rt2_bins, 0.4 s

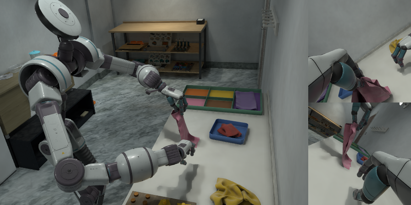R 703 -110 74, 14 37 -92, 33 86 40, 41, tips 22 28 153, 30 89 154, 6 89 154. L 648 117 225, 28 -5 -96, -94 17 -28, 0, tips 23 -50 154, 31 -66 156, 6 -61 155. Base. Camera 842 -1306 1024, -21 87 -45, 98 20 -7

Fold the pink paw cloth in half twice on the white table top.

0 132 128 130 135 125 125 167 128 128 128 128 128 128 128 128 128 151 123 148 128 134 128 255 128 128 128 128 128 128 128 128 128 128 128 128
